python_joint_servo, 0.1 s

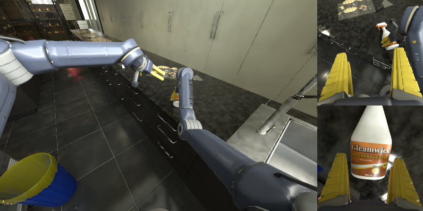R joints 54 -4 12 68 107 144 -49, 763 -288 960, 17 -7 -98, -36 -93 1, 110. L joints 107 20 -98 99 -132 64 -137, 707 -63 1214, 63 -39 -67, -53 -85 0, 110. Camera 104 -13 1494, 75 -11 -65, -15 -99 0
right.servo_j([0.949, -0.063, 0.211, 1.195, 1.861, 2.520, -0.855])
right.gripper.move(0.110)
left.servo_j([1.864, 0.345, -1.714, 1.724, -2.311, 1.125, -2.395])
left.gripper.move(0.110)

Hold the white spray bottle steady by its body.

right.servo_j([1.073, -0.023, 0.228, 0.949, 1.840, 2.595, -0.889])
left.servo_j([1.864, 0.345, -1.713, 1.724, -2.310, 1.124, -2.395])
